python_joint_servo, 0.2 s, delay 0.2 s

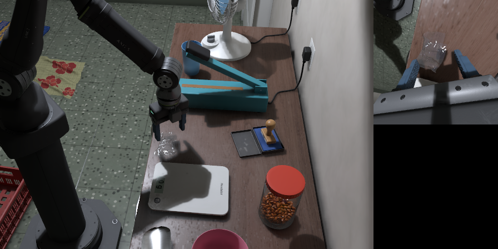R joints -39 34 98 0 48 47, 399 308 872, 0 0 -100, 14 99 0, 77. Camera 1104 -221 1759, -55 46 -70, 64 77 0
arm.servo_j([-0.683, 0.596, 1.706, -0.004, 0.840, 0.827])
arm.gripper.move(0.077)

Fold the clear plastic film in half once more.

arm.servo_j([-0.667, 0.619, 1.693, -0.004, 0.829, 0.294])
arm.gripper.move(0.066)
